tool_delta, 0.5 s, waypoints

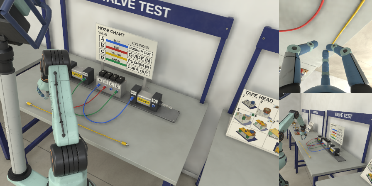R -473 942 1142, -23 96 17, -52 3 -86, 19, tips 0 -31 147, 8 5 147, -10 6 147. Base. Camera 1032, 6 60 80, 99 -11 0

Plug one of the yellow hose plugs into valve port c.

R448546551492499477500t500500500i500501500m500500500 B500500500
